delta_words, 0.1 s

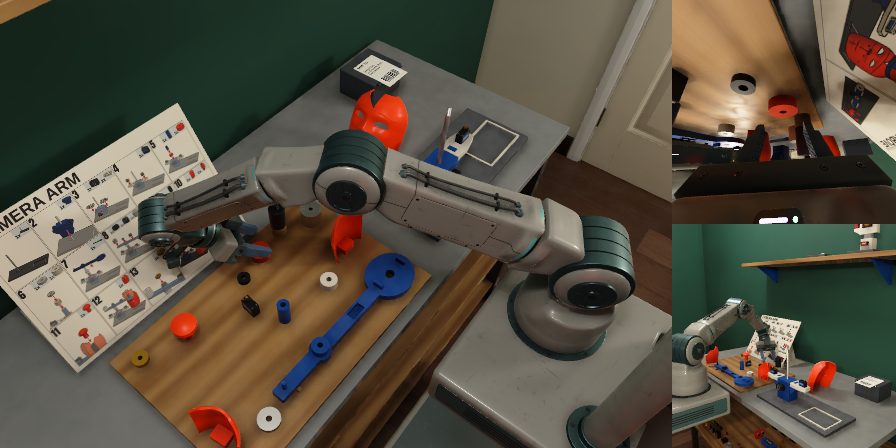R -154 889 670, 61 71 35, -51 1 86, 54. Base. Camera 946, 0 78 63, 100 0 0

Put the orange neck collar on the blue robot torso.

R down 20 away 1 B500500500
